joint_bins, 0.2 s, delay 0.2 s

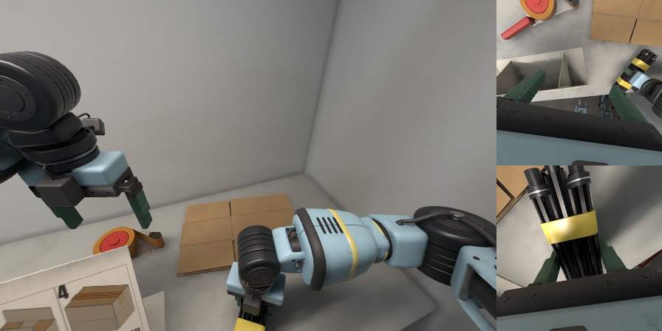R joints 99 18 -95 111 74 -86 110, 372 -17 848, 0 0 -100, -26 -97 0, 61. L joints 112 49 -60 119 104 -115 73, 401 233 1108, 0 0 -100, 0 -100 0, 110. Torso joints 436. Base. Head 0 34. Camera 186 0 1365, 83 0 -56, 0 -100 0

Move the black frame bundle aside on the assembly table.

129 122 127 127 129 128 106 118 128 128 128 128 128 128 128 255 128 128 128 128 128 128
